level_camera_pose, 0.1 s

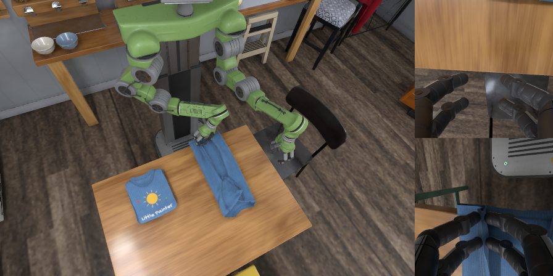R 29 1181 657, -38 91 -18, 82 42 39, 4, tips 19 -11 145, 18 8 144, -18 9 144, -18 -9 144. L 424 1035 515, 5 99 -9, -43 10 90, 40, tips 18 28 147, 18 -28 146, -18 -28 146, -18 28 146. Base. Camera 1205, 6 86 50, 100 -6 0
R507795414462591482582542539004t500500500i500500500m500500500r500500500 L606759379505599491457510590040t500500500i500500500m500500500r500500500 B500500500

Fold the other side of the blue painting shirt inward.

R508795414469594485585535541025t500492502i500511503m500511503r500490502
